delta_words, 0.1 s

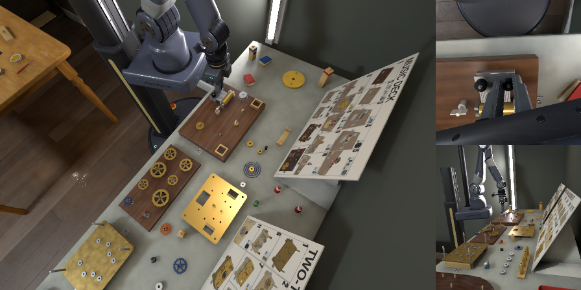R -45 655 554, -1 100 0, 37 1 93, 16. Base. Camera 720, -7 90 42, 100 8 0

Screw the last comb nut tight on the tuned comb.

R right 0 close 5 B500500500
